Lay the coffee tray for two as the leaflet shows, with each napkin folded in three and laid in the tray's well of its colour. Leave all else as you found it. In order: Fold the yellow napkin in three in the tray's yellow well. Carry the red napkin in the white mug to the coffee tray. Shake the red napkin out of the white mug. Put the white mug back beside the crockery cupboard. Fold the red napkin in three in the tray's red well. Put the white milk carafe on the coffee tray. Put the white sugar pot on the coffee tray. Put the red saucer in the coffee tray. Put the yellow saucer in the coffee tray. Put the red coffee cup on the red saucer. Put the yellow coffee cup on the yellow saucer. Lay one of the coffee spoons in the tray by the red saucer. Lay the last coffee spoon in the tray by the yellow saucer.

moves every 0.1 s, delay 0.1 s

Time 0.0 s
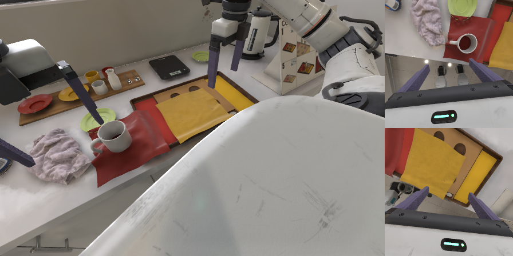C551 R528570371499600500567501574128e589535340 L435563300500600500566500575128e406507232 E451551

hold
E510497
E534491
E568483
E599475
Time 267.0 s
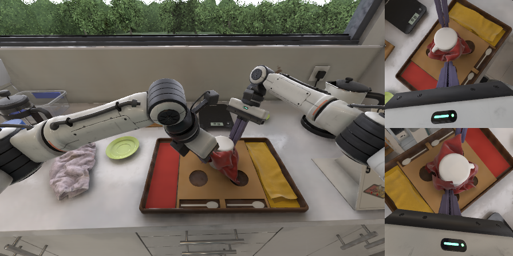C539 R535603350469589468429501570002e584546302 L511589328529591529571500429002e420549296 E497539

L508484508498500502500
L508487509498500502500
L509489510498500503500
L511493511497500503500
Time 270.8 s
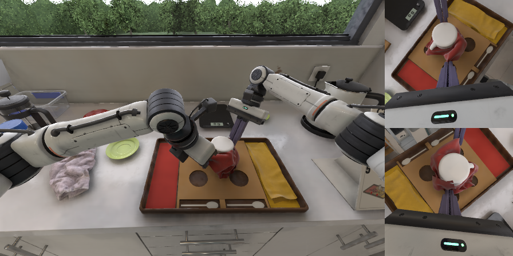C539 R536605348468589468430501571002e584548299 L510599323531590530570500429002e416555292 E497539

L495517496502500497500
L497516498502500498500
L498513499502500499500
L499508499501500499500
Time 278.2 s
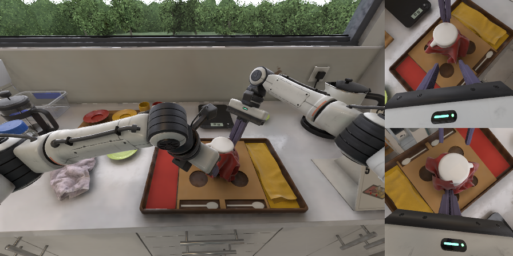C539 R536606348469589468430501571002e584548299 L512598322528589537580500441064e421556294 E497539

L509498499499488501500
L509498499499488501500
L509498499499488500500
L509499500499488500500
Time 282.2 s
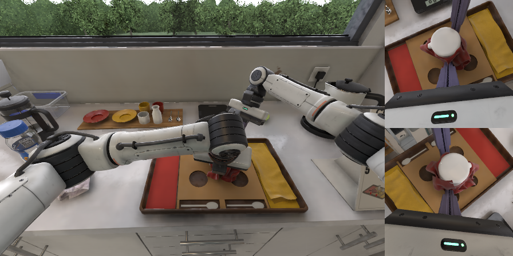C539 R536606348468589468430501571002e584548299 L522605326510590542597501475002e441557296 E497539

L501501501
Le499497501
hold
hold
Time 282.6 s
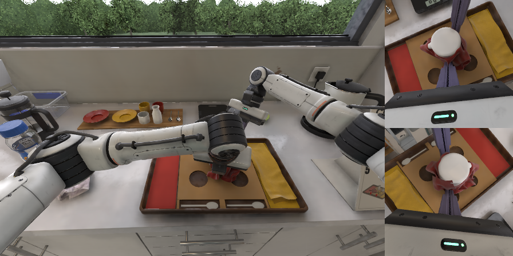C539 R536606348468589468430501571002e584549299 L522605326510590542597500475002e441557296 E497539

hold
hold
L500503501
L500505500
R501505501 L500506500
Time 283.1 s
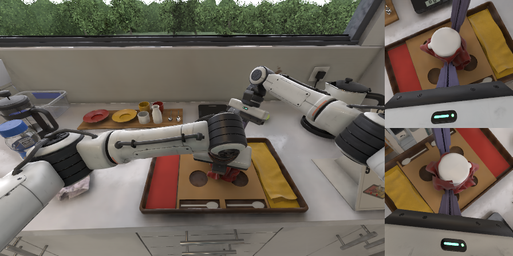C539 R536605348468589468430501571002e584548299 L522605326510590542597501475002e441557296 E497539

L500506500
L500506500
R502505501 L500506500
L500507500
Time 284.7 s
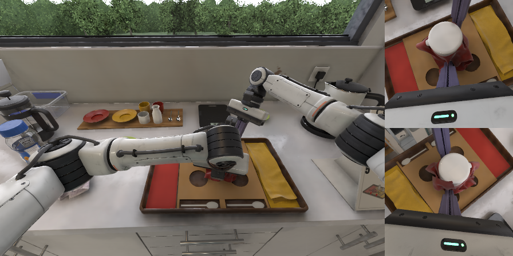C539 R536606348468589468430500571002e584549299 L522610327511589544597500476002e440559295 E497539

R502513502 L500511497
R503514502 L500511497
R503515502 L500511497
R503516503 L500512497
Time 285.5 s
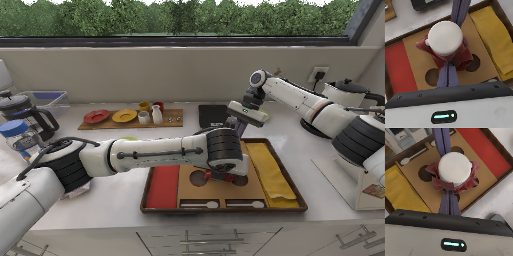C539 R535608348467588467429500571002e583550300 L522610328511589545597500476002e440560296 E497539

R504522503 L500515497496501501500
L499515496
hold
hold
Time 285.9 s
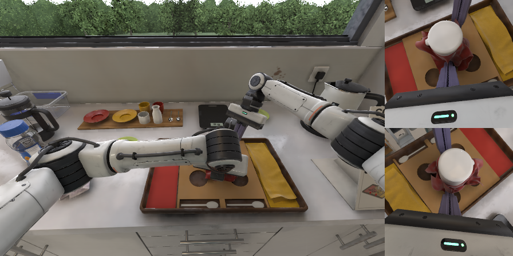C539 R536610348467589467429500571002e583551300 L522611328511588545597500476002e440560296 E497539

hold
hold
hold
R502511501
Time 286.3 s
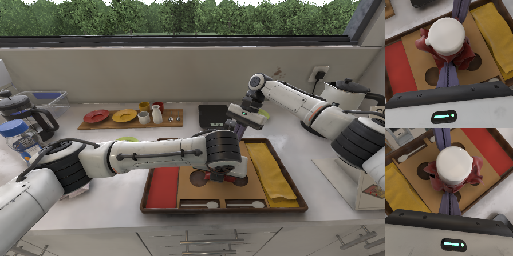C539 R536611348468589468430500571002e584551299 L522612327511589543597500475002e440561295 E497539

hold
R502507501
hold
hold
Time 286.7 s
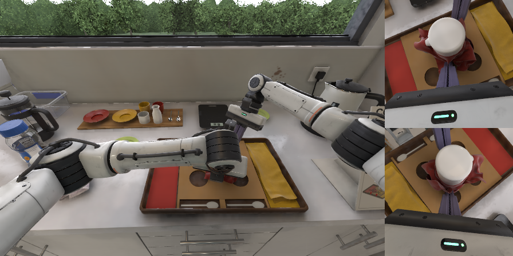C539 R536611348468589468430500571002e584551299 L522612327511590543597501475002e440561295 E497539

hold
hold
hold
hold
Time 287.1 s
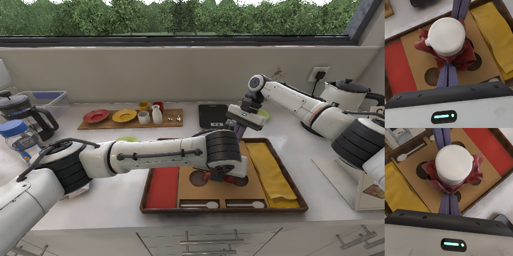C539 R536611348468589468430500571002e584551299 L522612327511590543597501475002e440561295 E497539

hold
hold
hold
hold
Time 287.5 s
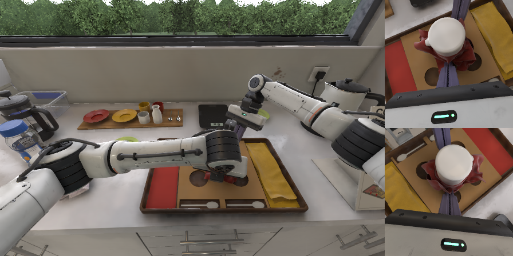C539 R536611348468589468430500571002e584551299 L522612327511590543597501475002e440561295 E497539

hold
hold
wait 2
R502507502 L501508498
R503507503 L500508497
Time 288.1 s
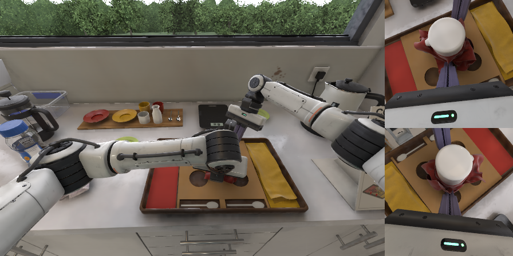C539 R536612348468589468430500571002e583551299 L522612327511589543597501475002e440561295 E497539

R503507503 L500508496
R503507503 L499509495
R504507504 L499509495
R504508505 L498509495
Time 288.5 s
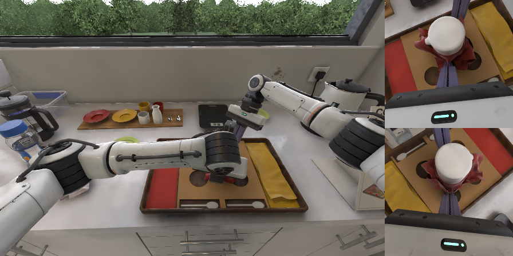C539 R536612349468589468430500571002e582551299 L521612326511589544597500475002e439561295 E497539

R504508505 L498510495
L498510495
R504508505 L498510495
R504508505 L498510495
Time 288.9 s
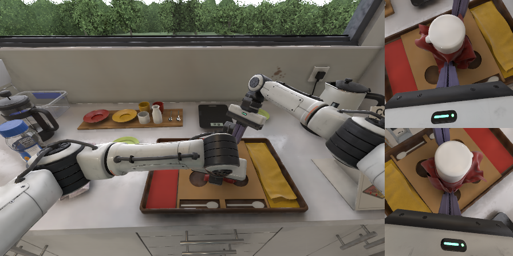C539 R537612350468589468429500571002e581551300 L521612325511589544597500475002e438561295 E497539

hold
L499510496
hold
hold
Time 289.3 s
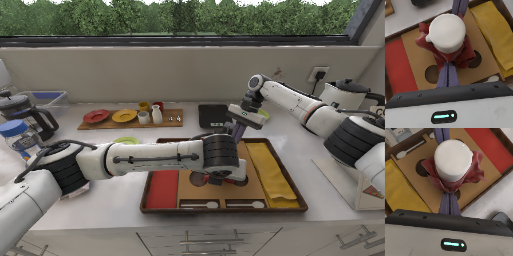C539 R537612350468589467429501571002e580551300 L521612325511589544597500475002e438562295 E497539

R504507504 L499510495
R505507505 L498510494
R505507506 L498510494
L498510494
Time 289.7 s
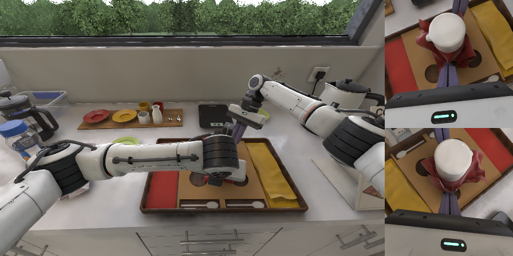C539 R537612351468589467429501571002e579551300 L520612324511589544597500475002e438562295 E497539

R504507506 L498510494
R505507506 L498510494
R505507506 L498510494
R505507506 L498510493
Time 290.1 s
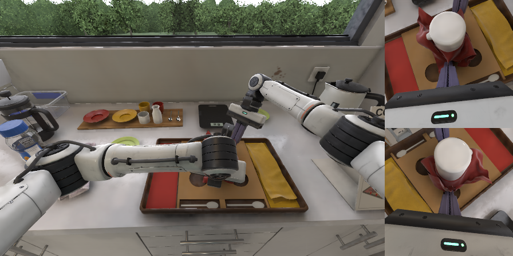C539 R537612351468589467429501571002e578550301 L520612323511589544597500475002e438562295 E497539

R505507507 L498510493
L498510493
R505507506
hold
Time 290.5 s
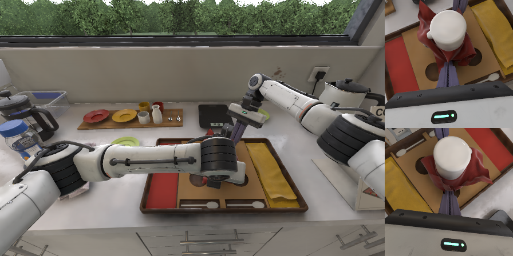C539 R538612352468589467429501571002e577550301 L519612323511589544597500476002e437562295 E497539

hold
hold
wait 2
R505507505 L499510493
R506507506 L498510493
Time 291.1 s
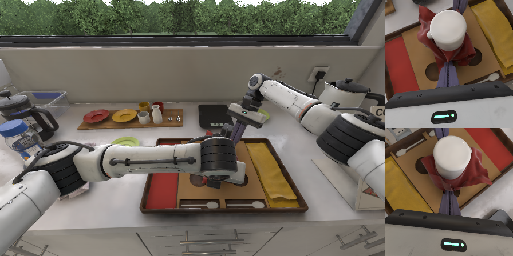C539 R538612352468589467429501571002e576550301 L519612323511589544597500476002e437562295 E497539

R506506507 L498510492
R506506507 L498510492
R506507507 L498510492
R507507507 L498510491
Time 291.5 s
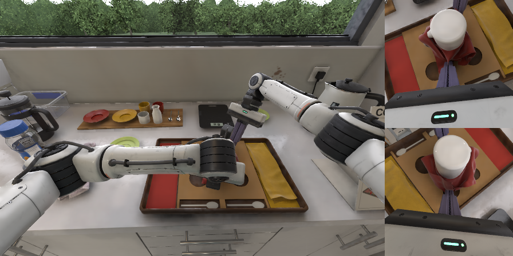C539 R538612353468589467429501571002e575550301 L519612322511589545597500476002e437562294 E497539

R507507508 L497510491
R507507508 L497510490
R507507508
R508507508 L498510490
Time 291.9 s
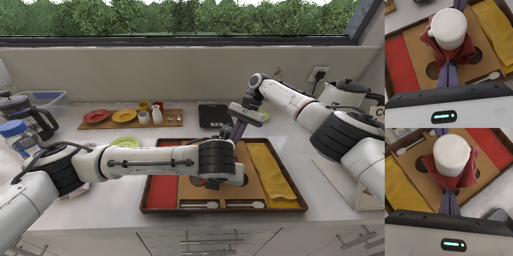C539 R538612353467588466429501570002e572549302 L518612322511589545597500476002e436562294 E497539

hold
R508507508
hold
hold
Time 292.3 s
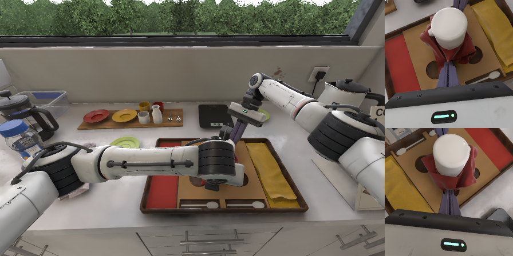C539 R538612353467588466429501570002e572549302 L518612322511589545597500476002e436562294 E497539

hold
hold
R508507509 L498510490
hold
R509507510 L498510490
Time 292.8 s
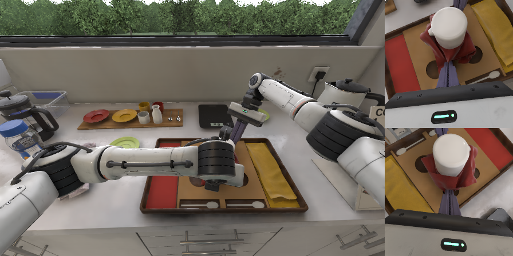C539 R538612354467588466429501570002e571549302 L518612321511589545597500476002e436562294 E497539

R509507510 L498510490
R510507510 L497510489
R510507511 L497510489
R510507512 L497510489
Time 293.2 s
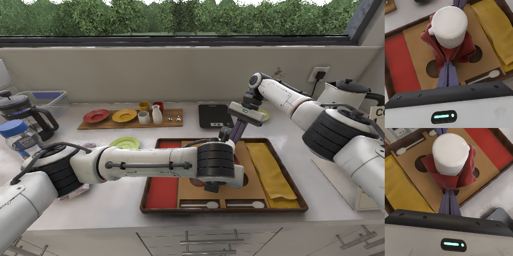C539 R538612354467588465429501571001e568548303 L518612320512589545597500475002e436563294 E497539

R511507511e480496502 L497509492
Re488497502 L497509492
R512507508e502499501 L496509491
Re506501501
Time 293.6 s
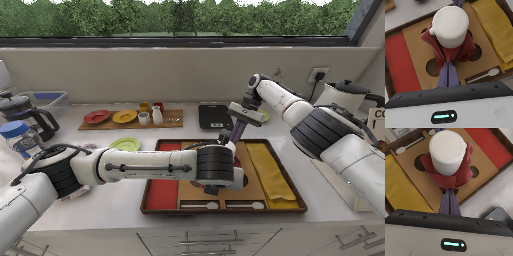C539 R538613355467588466429500570001e563548303 L518613319512589545597500475002e435563294 E497539

Re505501501
hold
hold
Re490494501
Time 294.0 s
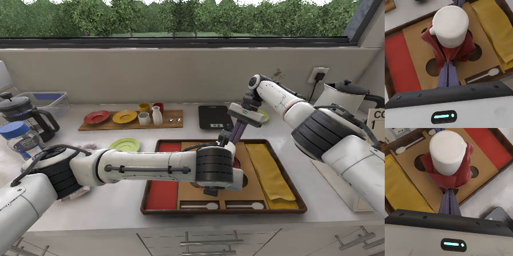C539 R538613355466588466429500570001e564549303 L518614319512589545597500475002e435564294 E497539

Re490494501
Re490494501
Re490494501
Re490494501
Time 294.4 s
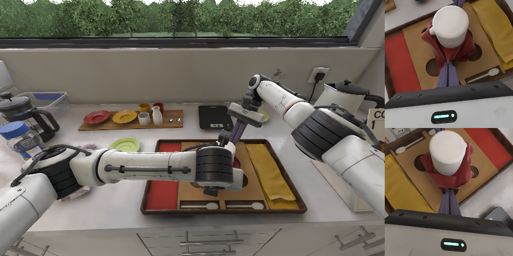C539 R538613355466588466429500570001e564549303 L518614319512589545597500475002e435564294 E497539

Re490494501
Re490494501 L496509491
Re490494501
Re490494501
Re490494501 L496509491
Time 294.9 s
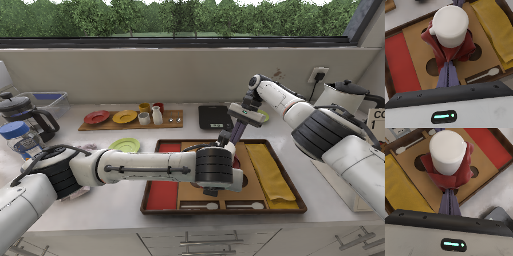C539 R538613355466588466429500570001e564549303 L518614319512589545597500475002e435564294 E497539

Re490494501
Re490494501
Re490494501
Re490494501
Re487493501
Re482490501 L496510490
R513507509 L495510489
Re492496500 L494510488
hold
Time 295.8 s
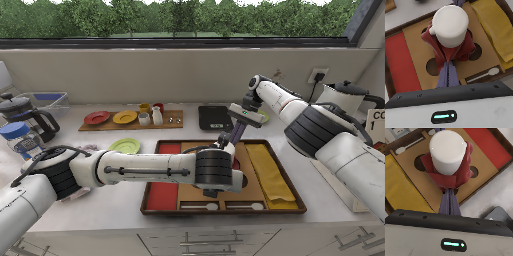C539 R537616356466588466428500570001e558549305 L516616320512588545597499476002e434567294 E497539

L495510489
hold
hold
L495510488
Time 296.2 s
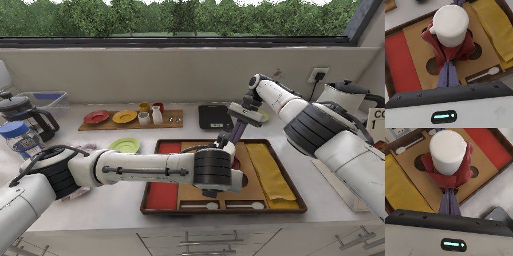C539 R538613355466588466429500570001e559546303 L517613319512588545597499475002e435564294 E497539

L495510487
L494510487
L494510487
L494510486
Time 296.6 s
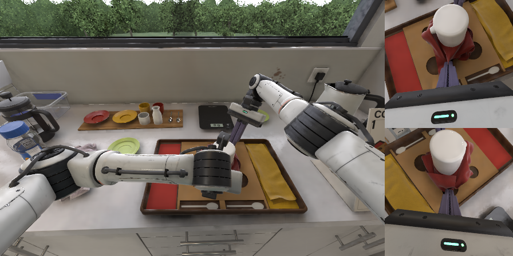C539 R538613355466588466429500570001e559546303 L517614317512589545597499475002e434564294 E497539

hold
L495509489
L495509488
L495509488
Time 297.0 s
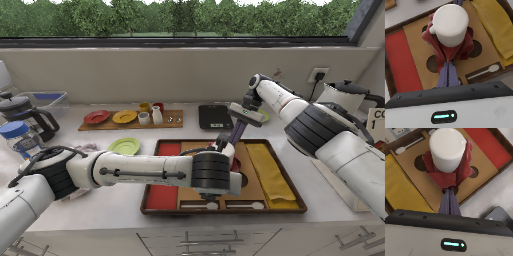C539 R538613355466588466429500570001e559546303 L516613316512589545597499475002e434564294 E497539

L494509488
L494509487
L494509487
hold
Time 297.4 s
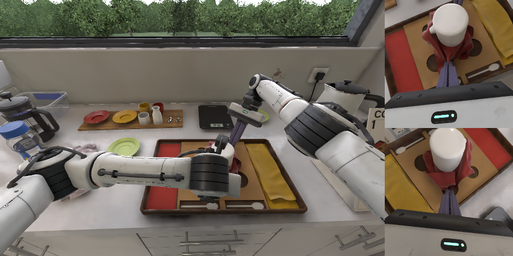C539 R538613355466587466429500570001e559546303 L516613316512588545597499475002e433564293 E497539

hold
hold
hold
hold
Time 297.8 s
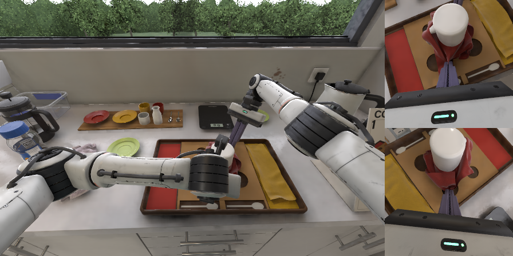C539 R538613355466587465429500570001e559546303 L516613316512588545597499475002e433564293 E497539

L494509487
L494509486
L494509485
L493509485
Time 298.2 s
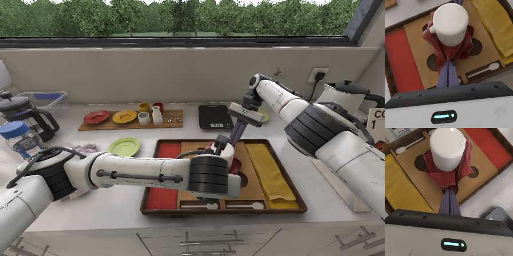C539 R538613355466587465429500570001e559546303 L515613315512588545597499475002e433564293 E497539

L493509485
L493509484
L493509484
R513507509 L493509483
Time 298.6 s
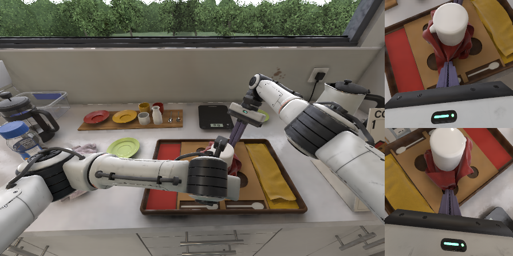C539 R538613354466587465429500570001e559546303 L515613314513588546597499475002e432565293 E497539

L493509483
R513507509504502495500 L493509483
L492510482
L492510482
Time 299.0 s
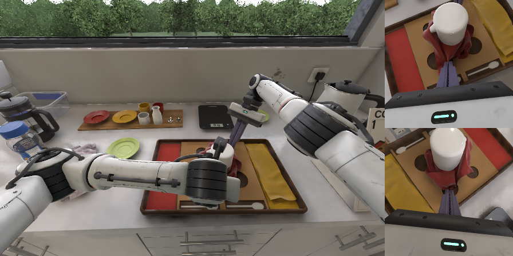C539 R538613354466587465429500570001e558545303 L515613314513588546597499475002e432565293 E497539

hold
hold
hold
hold
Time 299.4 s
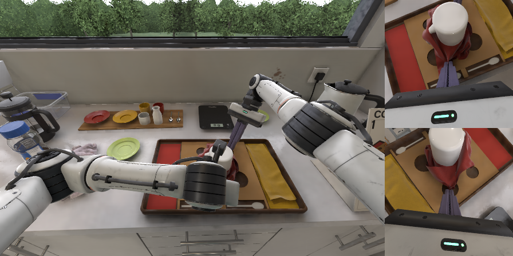C539 R539613355466588466429500570001e558545303 L514614311512589545597499475002e432565293 E497539

hold
hold
hold
hold
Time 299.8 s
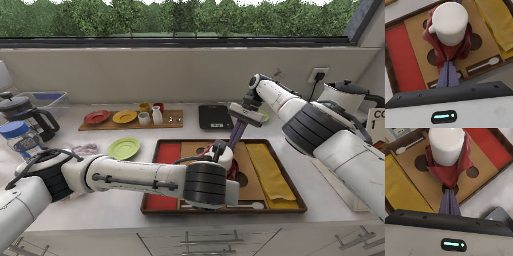C539 R538613355466588466429500570001e558545303 L514614311512589545597500475002e432565293 E497539

hold
hold
hold
R510504509503501497514e526511499
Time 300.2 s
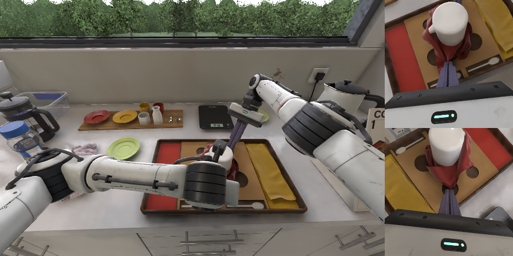C539 R538613355466588466429500570001e558545303 L514614311512589545597500475002e432565293 E497539

R509500506503501496539e548519496
R509489503504502495500e548514493
R506478500505502495540
R502471501505501495540
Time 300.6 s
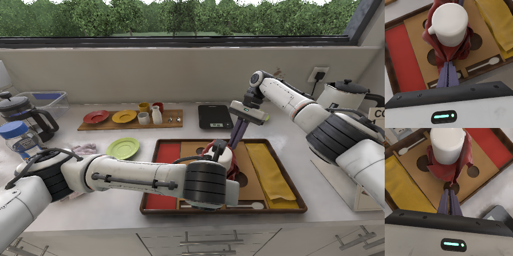C539 R540608354470590469430501572027e575551301 L513613310511589544597500475002e432565293 E497539

R499468500505500495540
R499468501505500495540
R500470501504501496533
R500477501502501497500
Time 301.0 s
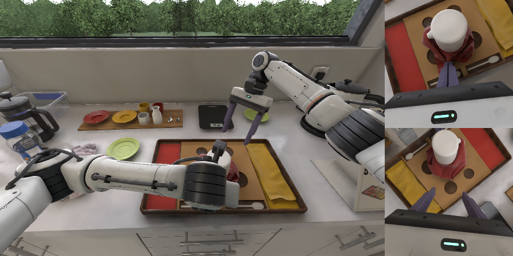C539 R540594354476594476431501572100e580546300 L513613310511589543597500475002e432565293 E497539

R501485500501500498500
R500493500
hold
hold
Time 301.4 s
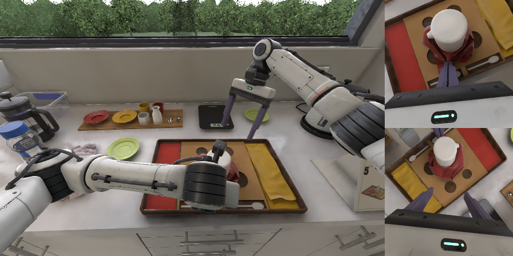C539 R540590354478595478431501572100e580544300 L513613310511589543597500475002e432565293 E497539

hold
hold
hold
R499502501
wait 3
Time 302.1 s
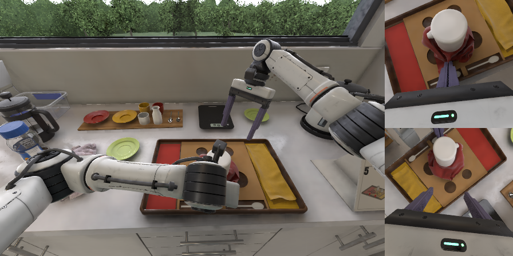C539 R540590355478595477431501572100e579544301 L513614310511589543597500475002e432565293 E497539

R499500499500502499500
R498499497501505499500 L498508498499500501500
R496497494501509499500e516501495 L498508498500501501500
R493496491501512498500e519497494 L498507498501501501500
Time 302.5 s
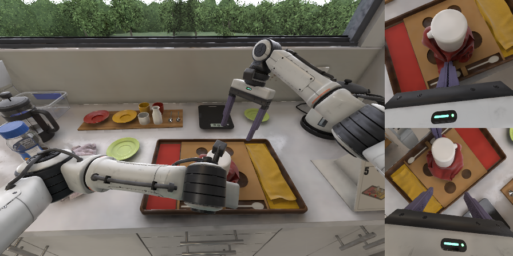C539 R539590353478595480437501577100e583545299 L513613310512589544597500474002e432565293 E497539

R492496489501514497500e518499494
R491496488501515497504e516500494 L498507498501501500500
R492496489501515497500e513499495 L498507498501501500500
R492496489501515497500 L498507498501501500500
